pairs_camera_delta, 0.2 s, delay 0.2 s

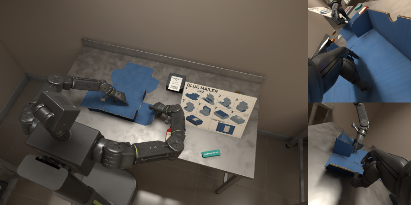R -3 64 1556, -35 37 86, -75 -66 -3, 20, tips 17 18 88, 13 66 92, 5 36 62, -8 34 55, -18 33 50. L -224 8 1649, 2 50 87, -98 -15 11, 58, tips 10 11 102, 13 -83 105, 5 -36 62, -9 -33 56, -18 -33 50. Base. Camera 1444, 0 -50 -87

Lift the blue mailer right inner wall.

R: position x=+7 y=+7 z=+10 rotation rx=+0.4 ry=-1.4 rz=+0.9 grip=+6 thumb thumb_x=-6 thumb_y=-6 thumb_z=+3 index index_x=+0 index_y=+0 index_z=+0 middle middle_x=+0 middle_y=+0 middle_z=+0 little little_x=+0 little_y=+0 little_z=-1 | L: position x=-1 y=+8 z=+11 rotation rx=-0.2 ry=-0.5 rz=+0.8 grip=-15 thumb thumb_x=+2 thumb_y=-5 thumb_z=+1 index index_x=+3 index_y=+9 index_z=+2 middle middle_x=+0 middle_y=+0 middle_z=+0 ring ring_x=+0 ring_y=+0 ring_z=+0 little little_x=-1 little_y=+0 little_z=+0 | base forward=+0 left=+0 turn_left=+0.0
